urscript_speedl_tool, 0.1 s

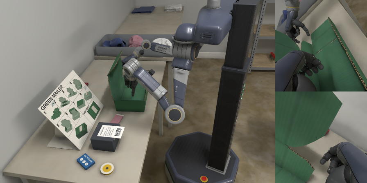R -140 746 1350, -20 95 -25, -98 -21 1, 34, tips 15 13 125, 15 80 125, 6 44 74, -10 40 66, -22 39 59. L -81 703 1061, -14 99 -1, 0 -1 -100, 63, tips 15 -8 125, 21 -86 126, 4 -86 126, -13 -86 122, -27 -88 109. Base. Camera 812, -4 56 83, 100 8 0

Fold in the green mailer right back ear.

speedl(in_tool([0.079, -0.008, 0.050, 0.00, 0.00, 0.00]), a=5) # right
rq_move(165) # right
set_thumb([0.000, 0.000, 0.000]) # right
set_index([0.000, 0.000, 0.000]) # right
set_middle([0.000, 0.000, 0.000]) # right
set_ring([0.000, 0.000, 0.000]) # right
set_little([0.000, 0.000, 0.000]) # right
speedl(in_tool([0.048, -0.036, 0.140, -0.05, -0.10, -0.07]), a=5) # left
rq_move(89) # left
set_thumb([0.000, 0.000, 0.000]) # left
set_index([0.000, 0.000, 0.000]) # left
set_middle([0.000, 0.000, 0.000]) # left
set_ring([0.000, 0.000, 0.000]) # left
set_little([0.000, 0.000, 0.000]) # left
set_base([0.000, 0.000, 0.00])
